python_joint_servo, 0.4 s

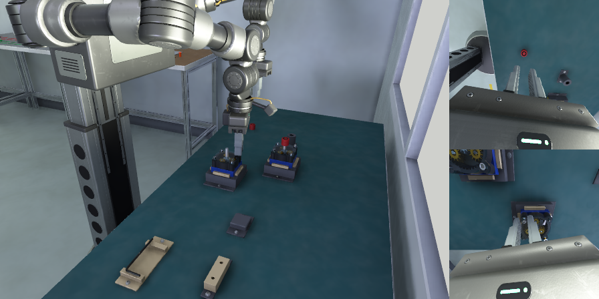R joints 96 1 -110 90 -70 6 159, 496 -18 88, 0 0 -100, 35 -93 0, 15. L joints 112 47 -119 136 -70 1 -97, 387 304 147, 0 0 -100, 100 -3 0, 20. Torso joints 786. Base. Camera 864 -739 515, -44 77 -47, 86 50 1
right.servo_j([1.672, 0.014, -1.920, 1.577, -1.223, 0.097, 2.771])
right.gripper.move(0.015)
left.servo_j([1.949, 0.821, -2.084, 2.366, -1.229, 0.016, -1.691])
left.gripper.move(0.020)
torso.move(0.786)
base.move(0.000, 0.000, 0.000)

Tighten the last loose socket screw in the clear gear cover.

right.servo_j([1.695, 0.008, -1.955, 1.591, -1.185, 0.115, 2.465])
right.gripper.move(0.022)
